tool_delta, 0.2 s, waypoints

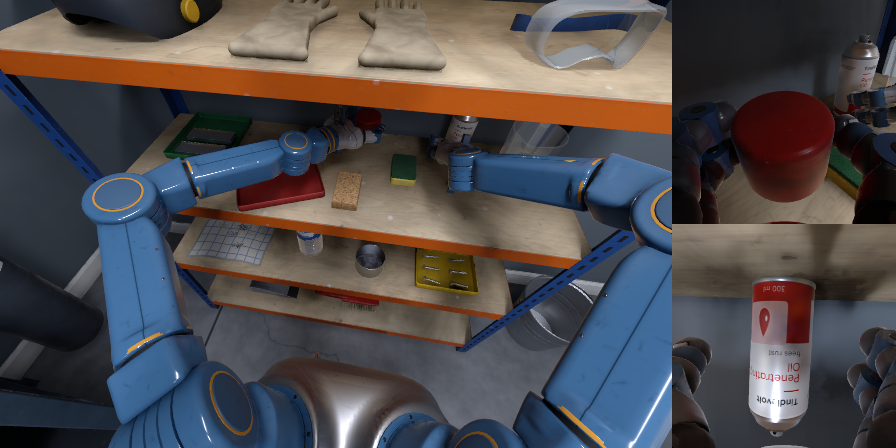R 317 464 601, 28 44 85, -95 0 31, 100, tips 0 -62 116, 15 61 117, -16 60 118. L 75 398 622, 75 9 66, 66 -1 -75, 58, tips 0 41 115, 16 -40 117, -15 -40 117. Camera 533, 0 79 61, 100 0 0

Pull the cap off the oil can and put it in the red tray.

R518501427500500500501t500499500i500501500m500501500 L462448422500500500486t500480494i499518495m499518495
